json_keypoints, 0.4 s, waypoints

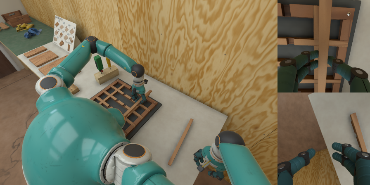R 267 -423 145, 0 0 -100, 28 96 0, 34, tips 0 -26 145, 12 25 146, -12 25 147. L 395 47 92, -5 -4 -100, 0 -100 4, 12, tips 0 14 145, 12 -15 146, -12 -15 146. Base. Camera -32 -346 794, 50 46 -73, 65 -76 -3
{"right": {"points": [267.1, -422.6, 264.5, 259.5, -448.7, 144.6, 274.8, -397.1, 144.5], "thumb": [0.0, -25.9, 145.3], "index": [11.5, 24.7, 146.3], "middle": [-11.5, 25.3, 146.8]}, "left": {"points": [400.7, 52.4, 211.6, 395.2, 31.4, 92.5, 395.2, 63.1, 91.1], "thumb": [0.0, 13.6, 144.7], "index": [11.5, -15.4, 146.1], "middle": [-11.5, -15.2, 146.4]}, "base": [0.0, 0.0, 0.000]}

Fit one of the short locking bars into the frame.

{"right": {"points": [267.2, -422.3, 264.6, 259.6, -448.5, 144.7, 274.8, -397.0, 144.5], "thumb": [0.0, -25.5, 145.1], "index": [11.5, 25.0, 146.3], "middle": [-11.5, 25.7, 146.1]}, "left": {"points": [389.4, 200.2, 194.6, 382.9, 185.6, 75.2, 383.0, 205.6, 74.5], "thumb": [0.0, -11.8, 130.3], "index": [11.5, 4.5, 137.3], "middle": [-11.5, 6.7, 136.5]}, "base": [0.1, 0.0, 0.000]}
